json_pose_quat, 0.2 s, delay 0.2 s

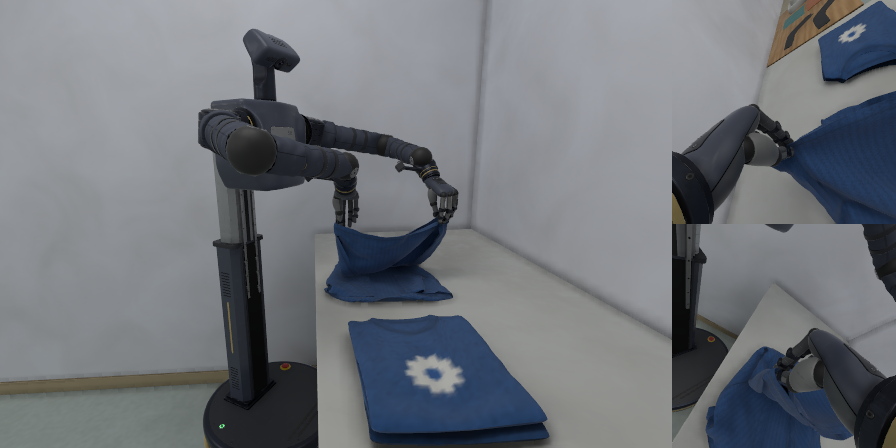R 319 -6 197, -4 8 -100, -45 89 9, 0, tips 15 40 124, 22 48 125, 7 48 126, -13 47 122, -27 49 109. L 583 164 203, 8 -5 -100, -81 58 -9, 0, tips 15 -38 126, 21 -53 126, 7 -53 128, -13 -47 122, -28 -49 110. Base. Camera 805 -940 447, -46 86 -23, 88 47 -2
{"right": {"position": [0.319, -0.006, 0.197], "rotation": [0.011, 0.231, -0.972, -0.043], "gripper": 0.000, "thumb": [0.015, 0.040, 0.124], "index": [0.022, 0.048, 0.125], "middle": [0.007, 0.048, 0.126], "ring": [-0.013, 0.047, 0.122], "little": [-0.027, 0.049, 0.109]}, "left": {"position": [0.583, 0.164, 0.203], "rotation": [0.021, -0.455, 0.889, -0.041], "gripper": 0.000, "thumb": [0.015, -0.038, 0.126], "index": [0.021, -0.053, 0.126], "middle": [0.007, -0.053, 0.128], "ring": [-0.013, -0.047, 0.122], "little": [-0.028, -0.049, 0.110]}, "base": [0.000, 0.000, 0.000]}

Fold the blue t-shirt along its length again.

{"right": {"position": [0.287, 0.045, 0.234], "rotation": [0.012, 0.250, -0.967, -0.042], "thumb": [0.020, 0.077, 0.104], "index": [0.018, 0.027, 0.114], "middle": [0.005, 0.037, 0.119], "ring": [-0.013, 0.048, 0.122]}, "left": {"position": [0.562, 0.215, 0.238], "rotation": [0.020, -0.477, 0.878, -0.040], "thumb": [0.020, -0.081, 0.103], "index": [0.019, -0.031, 0.115], "middle": [0.005, -0.037, 0.119], "ring": [-0.012, -0.047, 0.121]}}
